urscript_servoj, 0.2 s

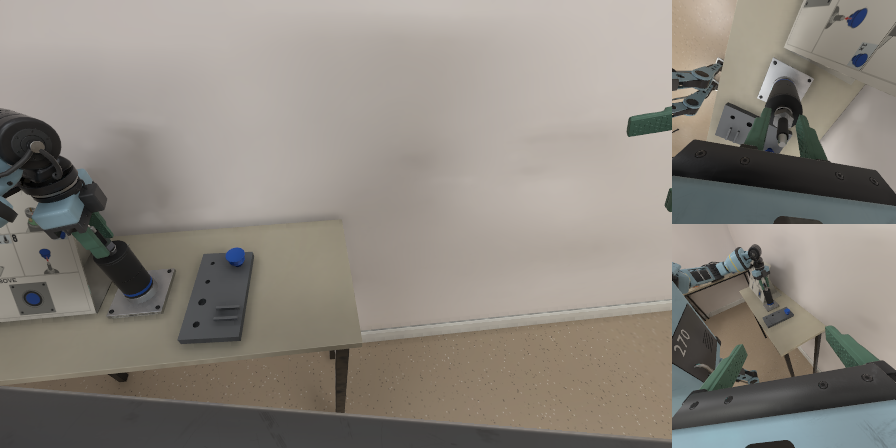R joints 62 87 -34 116 -35 62 -53, 365 -285 434, 24 88 -41, 97 -24 4, 110. L joints 55 64 -40 95 -106 102 135, 433 453 173, -1 -1 -100, 92 39 -1, 36. Torso joints 516. Base. Head 4 46. Camera 93 6 602, 69 5 -72, 7 -100 0
servoj([1.0752, 1.5169, -0.5937, 2.0228, -0.6103, 1.0783, -0.9165]) # right
rq_move(0) # right
servoj([0.9673, 1.1096, -0.6895, 1.6628, -1.8480, 1.7878, 2.3533]) # left
rq_move(172) # left
set_torso([0.516])
set_base([0.000, 0.000, 0.0000])
set_head([0.0698, 0.8022])

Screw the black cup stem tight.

servoj([0.9684, 1.1088, -0.6900, 1.6621, -1.8485, 1.7887, 2.3522]) # left
rq_move(255) # left
